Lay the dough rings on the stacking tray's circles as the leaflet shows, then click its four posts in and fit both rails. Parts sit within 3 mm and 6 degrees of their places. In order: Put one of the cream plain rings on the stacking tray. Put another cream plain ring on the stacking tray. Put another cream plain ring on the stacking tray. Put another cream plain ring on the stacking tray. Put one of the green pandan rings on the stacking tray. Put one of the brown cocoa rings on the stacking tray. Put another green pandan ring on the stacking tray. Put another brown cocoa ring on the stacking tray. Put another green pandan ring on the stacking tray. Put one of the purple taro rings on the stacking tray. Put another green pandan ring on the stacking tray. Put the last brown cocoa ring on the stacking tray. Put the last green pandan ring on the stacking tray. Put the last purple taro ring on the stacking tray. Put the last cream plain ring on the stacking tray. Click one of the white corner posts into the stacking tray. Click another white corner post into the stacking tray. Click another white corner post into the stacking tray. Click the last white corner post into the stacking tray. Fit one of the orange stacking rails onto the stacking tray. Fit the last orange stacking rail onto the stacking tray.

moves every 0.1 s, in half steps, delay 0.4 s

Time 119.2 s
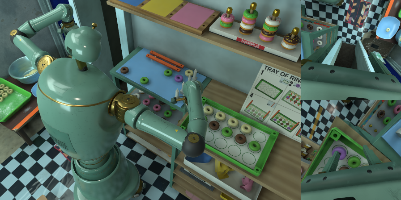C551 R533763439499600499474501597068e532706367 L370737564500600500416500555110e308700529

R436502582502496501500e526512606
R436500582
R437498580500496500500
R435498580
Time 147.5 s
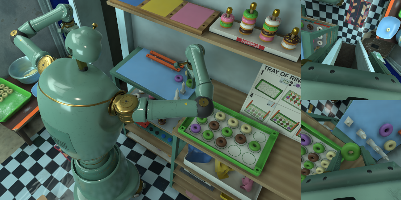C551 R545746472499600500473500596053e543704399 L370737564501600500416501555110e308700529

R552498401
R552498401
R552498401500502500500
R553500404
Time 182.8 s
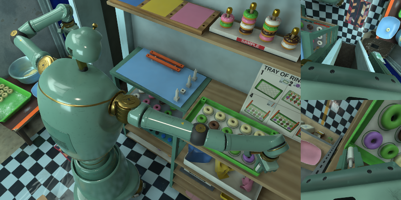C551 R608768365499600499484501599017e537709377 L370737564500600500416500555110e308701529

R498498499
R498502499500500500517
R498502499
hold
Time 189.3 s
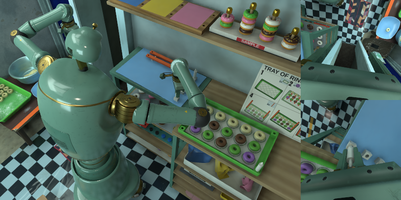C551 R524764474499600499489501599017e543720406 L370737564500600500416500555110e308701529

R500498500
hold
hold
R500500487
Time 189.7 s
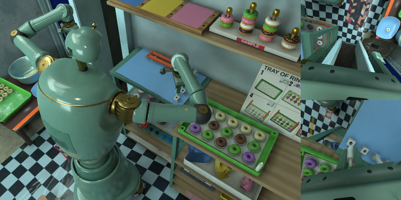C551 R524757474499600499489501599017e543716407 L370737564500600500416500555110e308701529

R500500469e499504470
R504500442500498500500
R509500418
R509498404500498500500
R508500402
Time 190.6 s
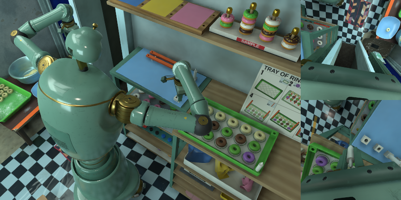C551 R526757455499600500487500599017e539712382 L370737564501600500416501555110e308701529

R507508417498498499500
R506508441
R504506469
R501502489
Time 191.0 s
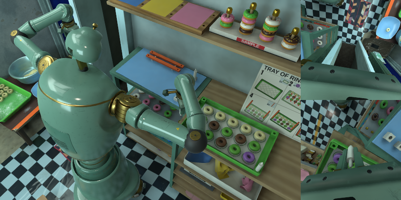C551 R527757433499600500486500599017e525699358 L370737564501600500416501555110e308701529

hold
hold
R498510499
R497518501
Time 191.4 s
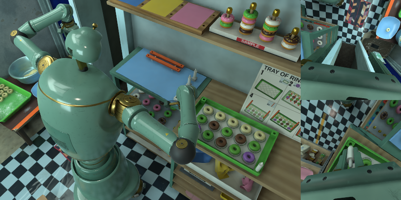C551 R528759422499600499485501599017e518696352 L370737564500600500416501555110e308701529

R497518501e504510502
R498516499
R500518500
R498518499
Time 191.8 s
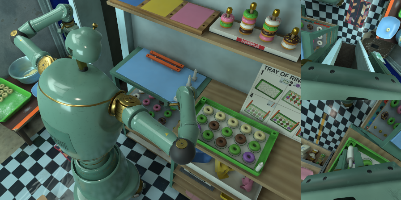C551 R528761422499600499485501599017e518696352 L370737564500600500416500555110e308701529

R499520497
R499522497
R499520497
R498516499
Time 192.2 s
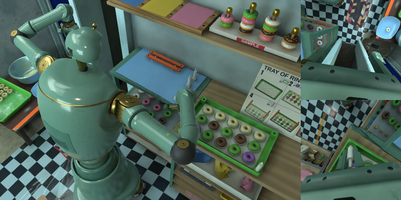C551 R528765422499600499485501599017e519697352 L370737564500600500416500555110e308701529

R498512499
hold
hold
R498506499
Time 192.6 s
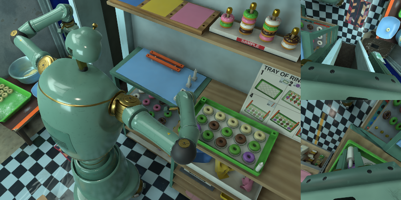C551 R528768422499600499485501599017e519698353 L370737564501600500416501555110e308701529

R499502497
R498496499
R498492499
hold
R498492499
hold
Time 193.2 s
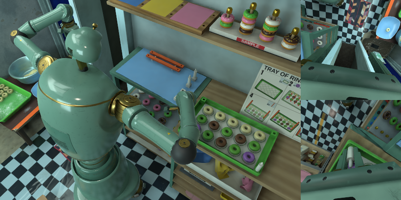C551 R528768422499600499485501599017e519697353 L370737564500600500416500555110e308701529

hold
R500498500
R500502500500500500517
hold
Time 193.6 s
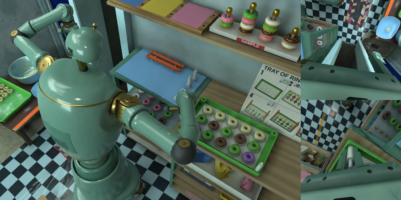C551 R528767422499600499485501599017e519697352 L370737564500600500416500555110e308701529

hold
hold
R500498500
R500482500
R500462500e495500496
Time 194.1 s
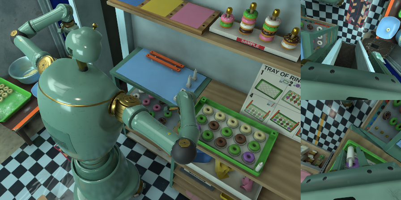C551 R528768422499600499485501599034e519697353 L370737564500600500416500555110e308701529

R504434502e495498496
R509414504500500500506e501494503
R521422517
R536442531
R557470548
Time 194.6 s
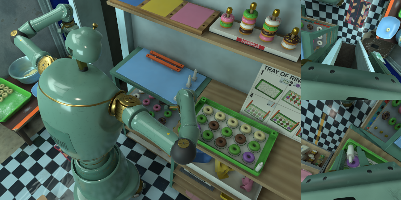C551 R528762422499600499485501599034e519697352 L370737564500600500416500555110e308701529

R571492559500502500500
R576502563
R578502564
R572502572
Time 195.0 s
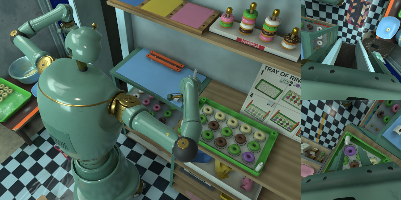C551 R533748426499600499485500599040e522697355 L370737564500600500416500555110e308701529

R563502581
R550500591499502497500
R532498595
R509498602501502498500e519508603
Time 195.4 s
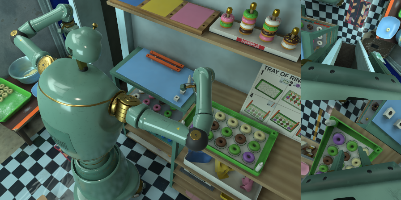C551 R551747441498600499485500599040e537709376 L370737564500600500416500555110e308701529

R490498604501502498500e512494595
R474496601e506490589
R461498594e501486580
R450498589501502498500
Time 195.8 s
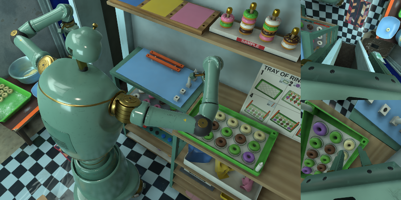C551 R560747458498600499486501599040e542715393 L370737564500600500416500555110e308701529

R447498586
R449506582
R459518571
R476530546
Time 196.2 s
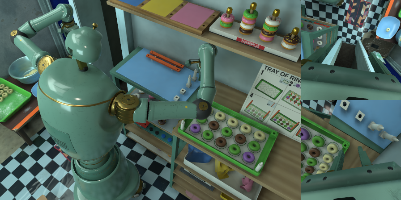C551 R553746482498600499487501599040e543712417 L370737564500600500416500555110e308701529

R488536521
R495522506
hold
R500500500
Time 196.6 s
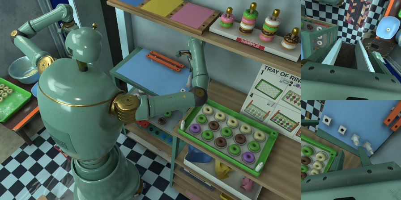C551 R544748497499600498488501599040e541712429 L370737564500600500416500555110e308701529

hold
R501502498
R503516499e497518501
R504536500
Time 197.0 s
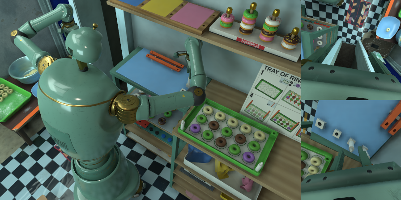C551 R543752500499600499488501599040e540715431 L370737564500600500416500555110e308701529

R505556503500502500500
R505564503
R502550501
R501530498
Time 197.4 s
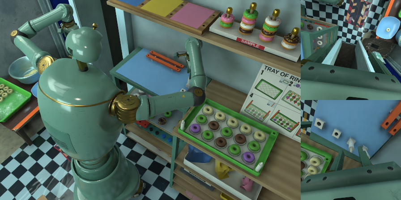C551 R543754500499600499488501599040e540716431 L370737564500600500416500555110e308701529

R499512497
hold
R500498500
R500498500500500500469
